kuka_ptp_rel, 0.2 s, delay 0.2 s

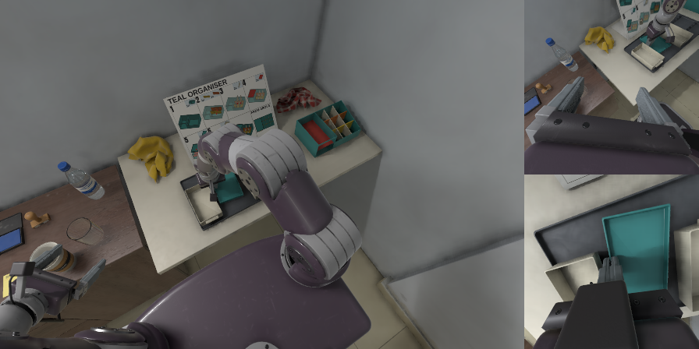R joints -12 57 55 42 -15 15 33, 516 -108 31, 21 -3 -98, -12 -99 0, 2. L joints 54 12 38 129 92 51 -19, 335 274 304, 66 -42 -63, -69 -67 -27, 94. Torso joints 880. Base. Head -30 59. Camera 1 -32 920, 44 -26 -86, -50 -87 0

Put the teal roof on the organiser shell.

R: PTP_REL {A1 0.14, A2 -5.01, A3 1.32, A4 3.19, A5 0.50, A6 0.44, A7 -0.65}
R: GRIP(0.3)
L: PTP_REL {A1 0.08, A2 -0.03, A3 0.02, A4 0.04, A5 -0.05, A6 0.02, A7 -0.05}
